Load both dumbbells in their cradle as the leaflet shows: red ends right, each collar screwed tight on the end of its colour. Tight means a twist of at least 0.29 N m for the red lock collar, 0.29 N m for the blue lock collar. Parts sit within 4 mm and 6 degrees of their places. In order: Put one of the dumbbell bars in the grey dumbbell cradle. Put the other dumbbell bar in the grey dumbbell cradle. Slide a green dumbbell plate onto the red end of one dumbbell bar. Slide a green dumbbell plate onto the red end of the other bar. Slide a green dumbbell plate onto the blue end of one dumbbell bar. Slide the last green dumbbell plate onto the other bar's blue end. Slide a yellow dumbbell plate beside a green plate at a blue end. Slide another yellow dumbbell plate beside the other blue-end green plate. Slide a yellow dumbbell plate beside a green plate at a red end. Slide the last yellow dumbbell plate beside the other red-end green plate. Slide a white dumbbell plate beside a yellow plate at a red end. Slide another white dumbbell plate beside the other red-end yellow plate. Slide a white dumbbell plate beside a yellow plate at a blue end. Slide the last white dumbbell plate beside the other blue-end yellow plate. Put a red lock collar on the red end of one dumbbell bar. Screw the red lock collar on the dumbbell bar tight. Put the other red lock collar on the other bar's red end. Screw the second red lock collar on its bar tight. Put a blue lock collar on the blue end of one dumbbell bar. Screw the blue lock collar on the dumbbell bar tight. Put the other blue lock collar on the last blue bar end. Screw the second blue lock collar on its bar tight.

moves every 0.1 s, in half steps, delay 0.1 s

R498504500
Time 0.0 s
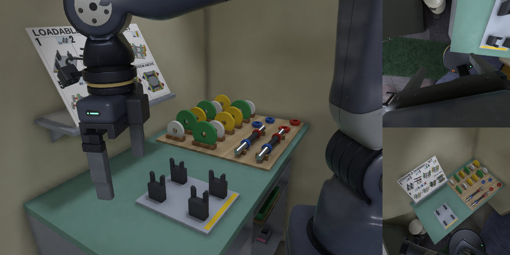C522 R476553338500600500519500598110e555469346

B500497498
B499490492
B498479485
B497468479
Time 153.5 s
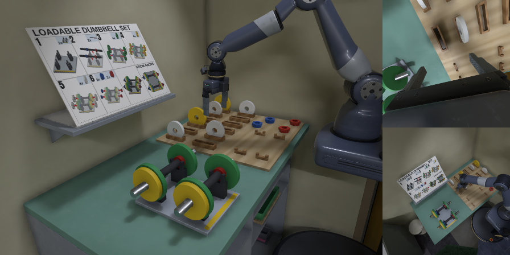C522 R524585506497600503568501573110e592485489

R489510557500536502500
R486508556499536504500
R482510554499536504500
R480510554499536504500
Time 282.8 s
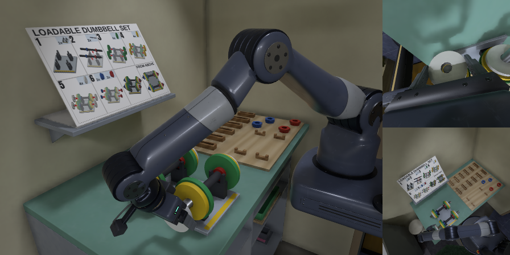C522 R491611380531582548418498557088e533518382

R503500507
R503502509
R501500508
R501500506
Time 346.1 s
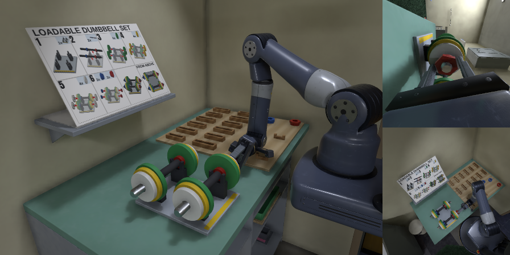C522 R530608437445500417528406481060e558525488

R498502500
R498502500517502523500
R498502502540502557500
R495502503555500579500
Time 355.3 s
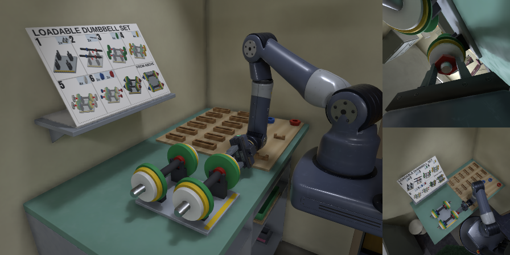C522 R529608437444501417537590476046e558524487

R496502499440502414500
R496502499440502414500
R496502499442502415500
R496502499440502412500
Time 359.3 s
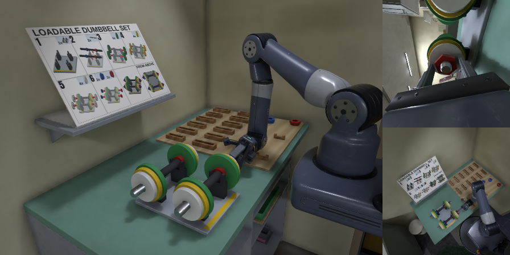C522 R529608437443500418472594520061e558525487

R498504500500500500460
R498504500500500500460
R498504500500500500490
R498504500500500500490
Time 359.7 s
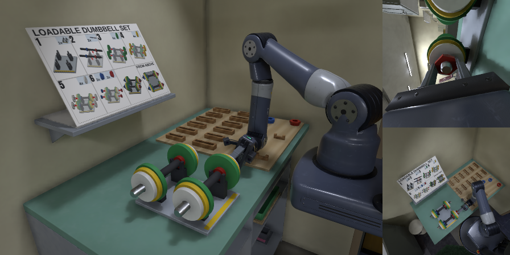C522 R529608437443500418472594520046e558524487

R498504500500500498490
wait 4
R498504500475500464500
R496502499452500428500
R496502499442500415500
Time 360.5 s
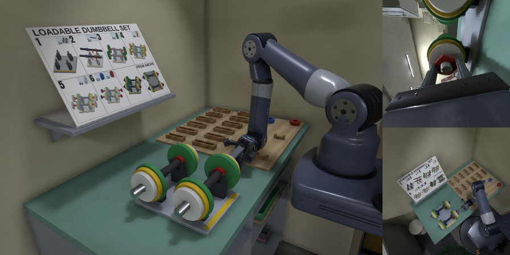C522 R529608437443500418482598513046e558524487

R496502499440500412500
R496502499440500412500
R496502499440502414500
R496502499440502414500
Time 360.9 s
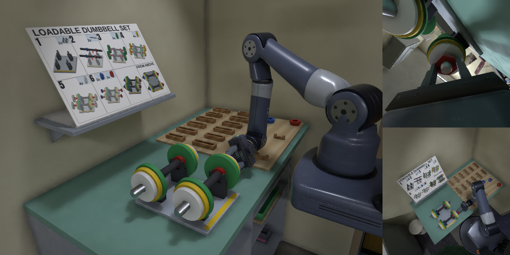C522 R529608437444501417544585471046e558524487

R496502499440502412500
R498502500440502414500
R498502500440502414500
R496502499442502415500
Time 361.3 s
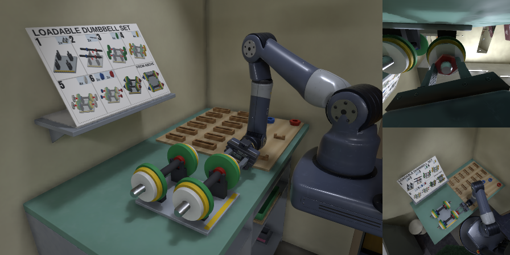C522 R529608436444501417581522446046e558524487

R496502501440502412500
R496502501440504412500
R496502501442504413500
R496502501442504413500
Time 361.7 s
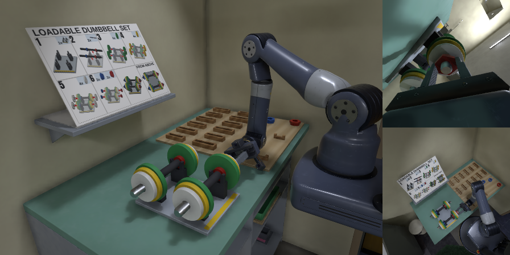C522 R529608436445500417570447453046e558525487

R496502501445502419500
R496502501467502449500
hold
R496502501499502496500
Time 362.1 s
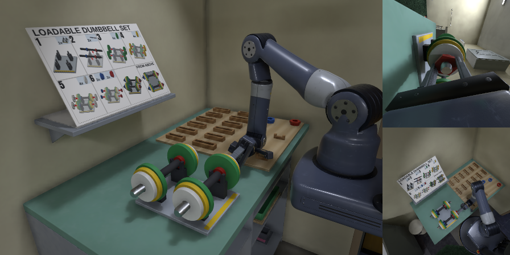C522 R529608436444500417531407479046e557525487

hold
hold
R496502501502502500515
hold
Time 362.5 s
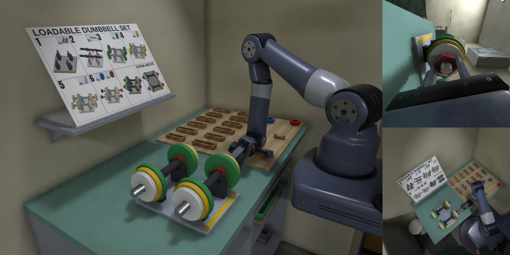C522 R529608436444500417528406482046e557525487

hold
hold
R498504500505500507500
R498504500525500536500
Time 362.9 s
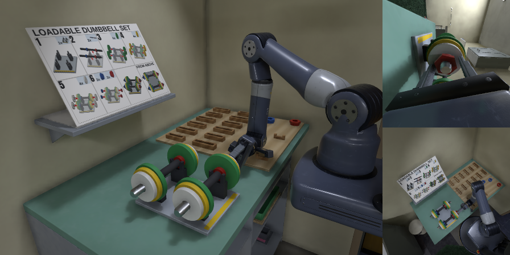C522 R529608436444501417528406481061e558524487

R498504500547500568500
R496504499556500583500
R496504499558500585500
R496504499560500586500
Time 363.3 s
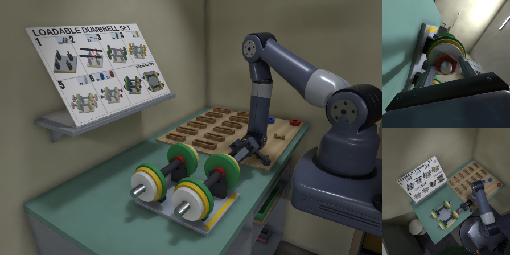C522 R529608436444501417562435457061e558524487

R498502500558500585500
R498502502558498585500
R498504502560498586500
R496504499558500585500
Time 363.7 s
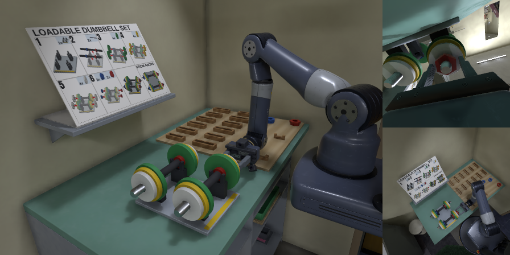C522 R529608436443500418582498443061e558524487

R496502497558500585500
R496502499560498586500
R498504500560498586500
R498504500558500587500
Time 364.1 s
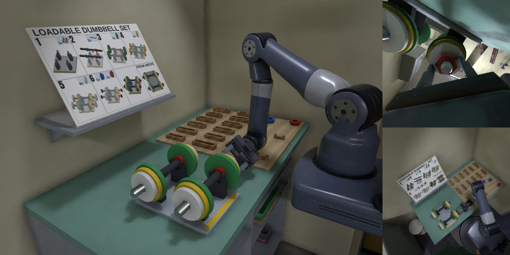C522 R529608436444501417554576464061e558524487

R496504499558500587500
R496504499560500586500
R496504499555500579500
R498502500535500550500
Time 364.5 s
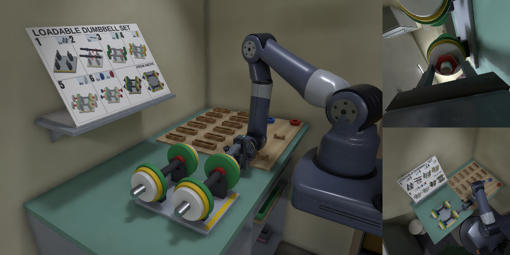C522 R529608436443500418502600499061e558525487

hold
hold
R496504499500498500460
R496504499500498500460
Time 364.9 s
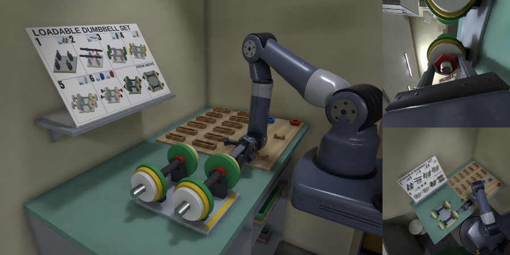C522 R529608436443501418472594520061e558524487

R496504499500500498460
R498502500500500498460
R498504502500500500490
R498504502500500500490
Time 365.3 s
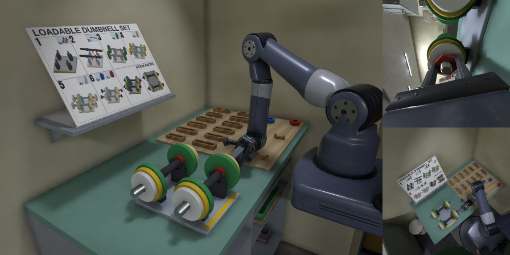C522 R529608436444501417472594520047e558524487

R498504502500500500490
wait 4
R498504500487500482500
R496504499475500464500
R496504499470500457500
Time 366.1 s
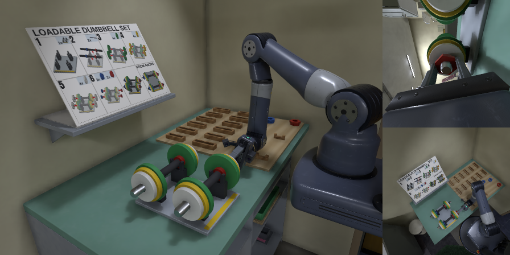C522 R529608436444501417481597514046e558524487

R496504499500500500500
hold
hold
hold
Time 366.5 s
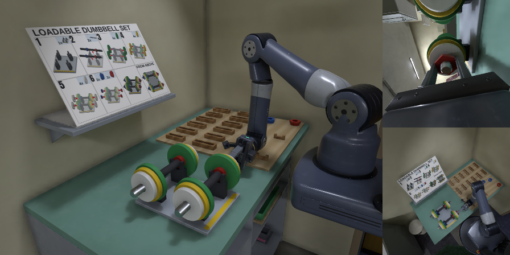C522 R529608436444500417484598511046e558525487

hold
hold
hold
R496502501499500496500
R496502501497500493500
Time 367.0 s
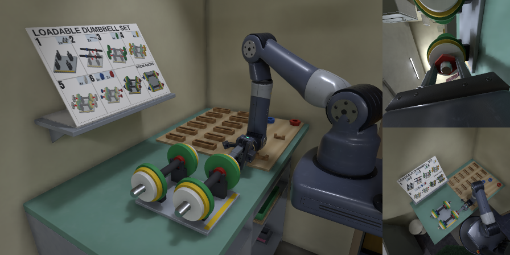C522 R529608436444500417484598511046e558525487

R496504501495500491500
R496504501495500491500
R496504499495500491500
R496504499495500491500
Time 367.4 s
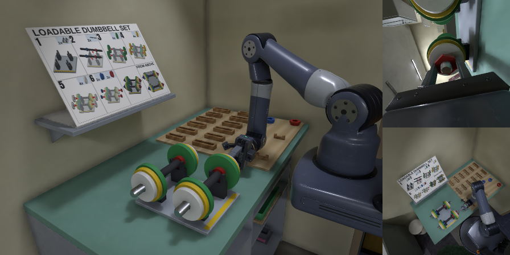C522 R529608436444500417489599508046e558525487

R496504499494500489500
R496504499502500500500
R496504499503500505500
hold
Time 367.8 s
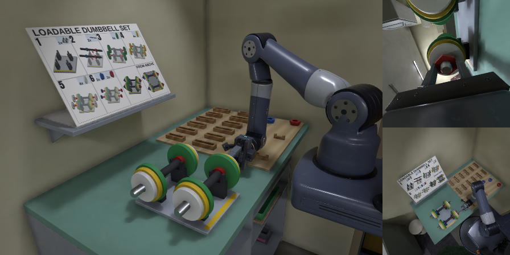C522 R529608436444500417491599506046e557525487

hold
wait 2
R496502499498500498500
R496502499499500496500
R496502499499500496500
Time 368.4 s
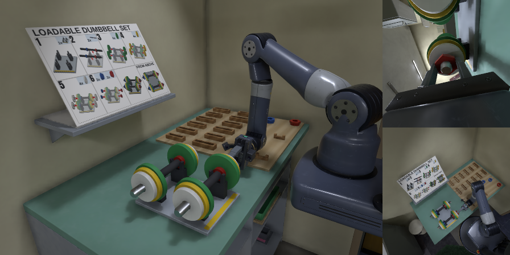C522 R529608436444500417491599507046e557525487

R496502499499500496500
hold
R496504499498500498500
hold
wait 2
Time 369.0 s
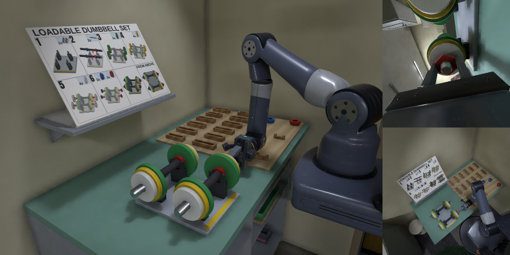C522 R529608436444500417493600505046e557524487

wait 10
R496504499499500496500
R496504499497500493500
R496504499495500493500
R496504499495500493500
hold
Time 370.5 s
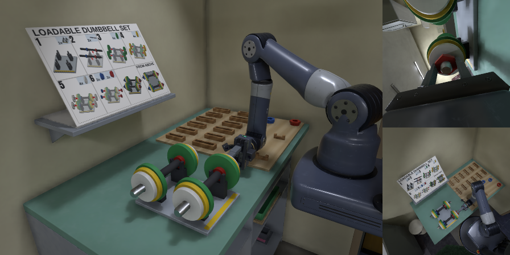C522 R529608436444500417495600504046e557525487

R496504499497500495500
R496504499497500495500
R496504499497500495500
R496504499497500495500
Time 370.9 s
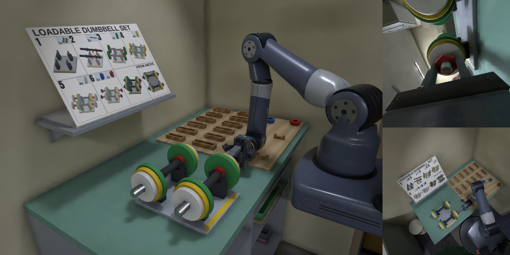C522 R529608436444500417496600503046e557525487

R496504499497500495500
R496504499497500493500
R496504499495500493500
R496504499495500493500
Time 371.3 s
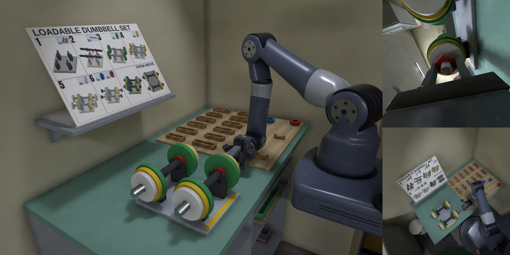C522 R529608436444500417498600501046e557525487

R496504499495500493500
R496504499495500493500
R496504499495500493500
R496504499495500493500
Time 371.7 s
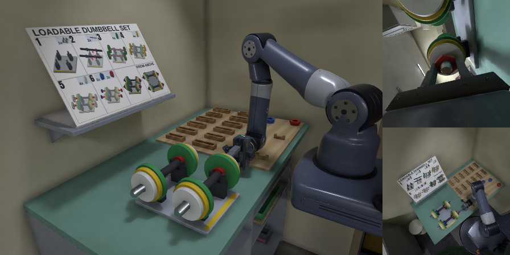C522 R529608436444500417502600499046e557525487

R496504499495500493500
R496504499497500493500
R496504499497500493500
R496502499497500493500
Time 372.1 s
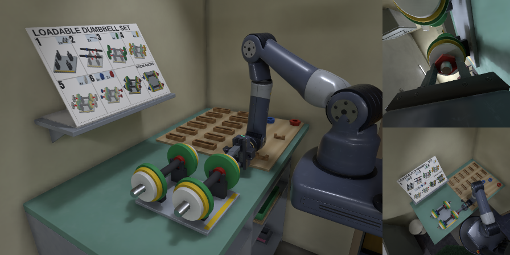C522 R529608436444500417505600497046e557525487

R496502499497500493500
R496502499497500493500
R496502499497500493500
R496502499497500495500
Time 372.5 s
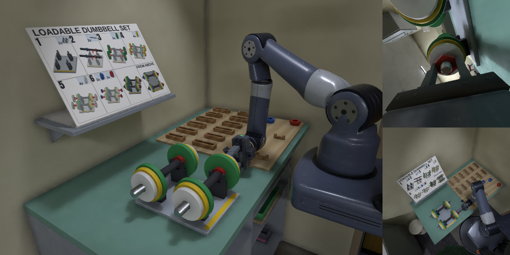C522 R529608436444500417509599494046e557525487

R496502499497500495500
R496502499495500493500
R496502499495500491500
R496504499500500500500
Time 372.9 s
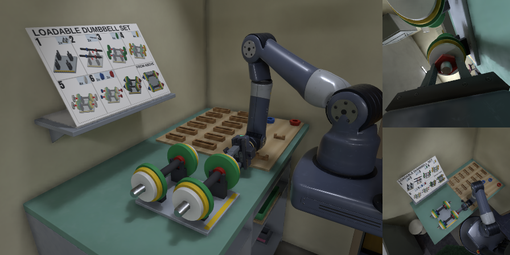C522 R529608436444500417511599493046e557525487

hold
hold
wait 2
R496502499500500500520
hold
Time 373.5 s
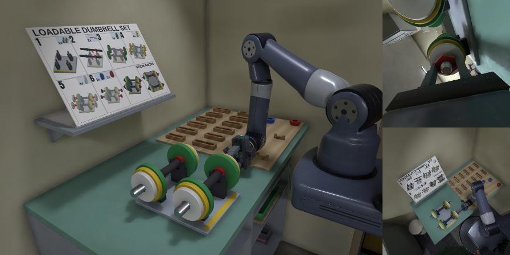C522 R529608436444500417511599493046e557525487

hold
hold
R498504500
hold
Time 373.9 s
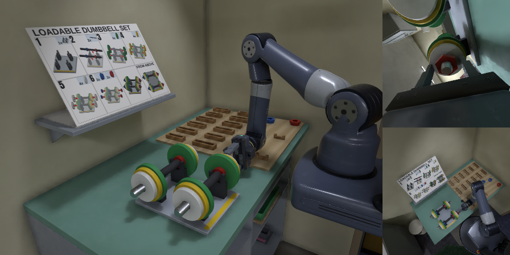C522 R528608436444500417510599493066e557524487

hold
R498504502
R501504504
R504502511
R508498517
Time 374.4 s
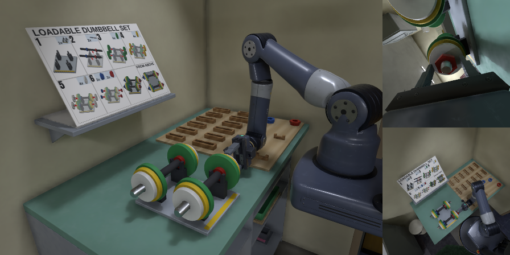C522 R529608437444500417510599493066e558525487

R511492522500502498500
R514486526501502496500
R516476529501504494500
R516468531501508490500
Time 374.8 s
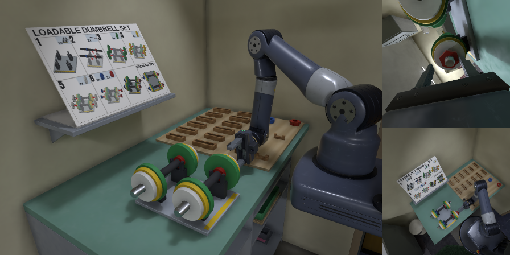C522 R532605442443502418512599493066e563522489

R515464533500512484500
R517464537501514482500
R522468540501516478500
R526476542502518476500
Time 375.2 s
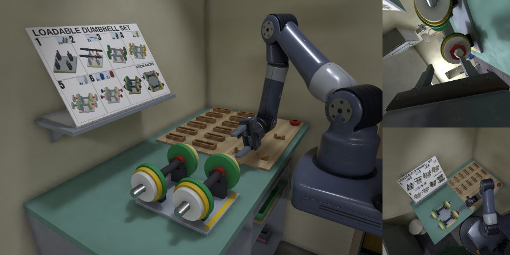C522 R537596450436509423523597493066e573510488

R529486549502520474500
R532496555502522472500
R536500556502522472500
R536502556504522472500
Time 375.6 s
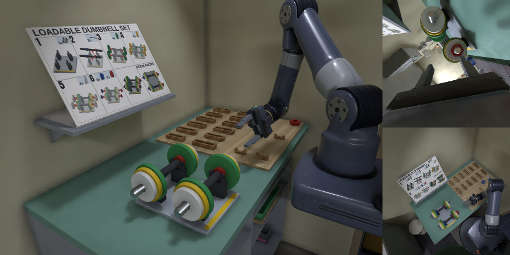C522 R545593461428524434541591489066e587498484

R538502558504522472500
R538502558502522472500
R538504558502522472500
R538504556502522472504
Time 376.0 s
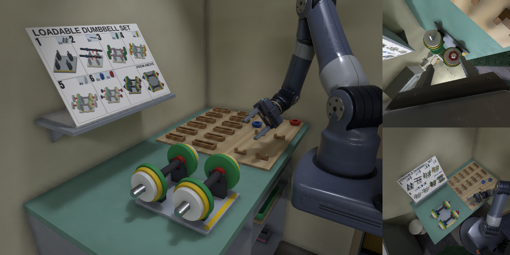C522 R554593474425541447556581482066e597491479

R538504556502522472500
R540504559502522470500
R540502559502522470497
R540500559504522472500
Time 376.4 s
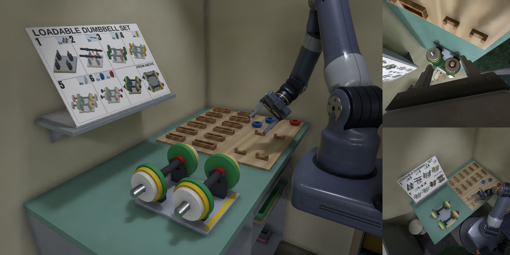C522 R562593485427555459567569474070e604485473

R542502559504522472500
R542502559502522472500
R545504561502522472500
R547508564502522470500
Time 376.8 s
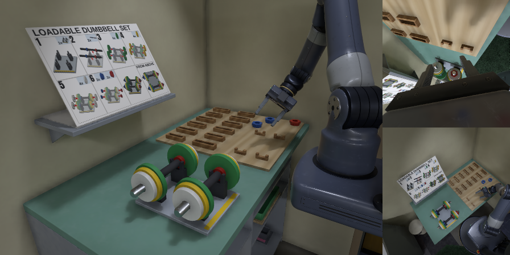C522 R572593498435570472575555463067e607482468

R551512566502522470500
R554516571502522470500
R558518571502522472500
R560520572502522472500
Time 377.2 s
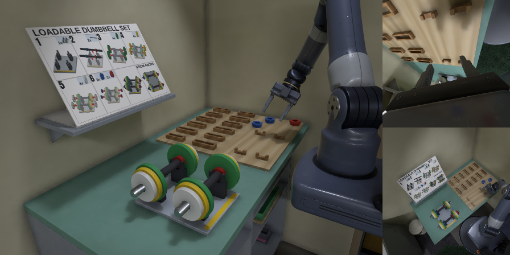C522 R585595515450585484578537449067e609482468

R562520574502522470500
R562518574502522470500
R562518572504522470500
R562518572504522470500
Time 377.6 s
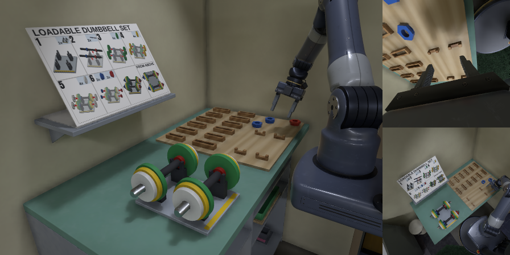C522 R600599531467594492575521437067e611485473

R560516572502522472500
R560518572502522472500
R559520567502520472500
R555520563502518476500
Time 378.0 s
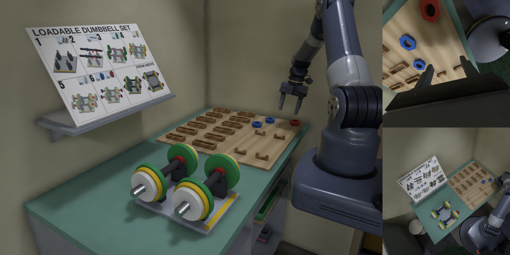C522 R614602547486599498566508425067e613491480

R547520553503514480500
R538520544502510484500
R527524534501506490500
R522526530
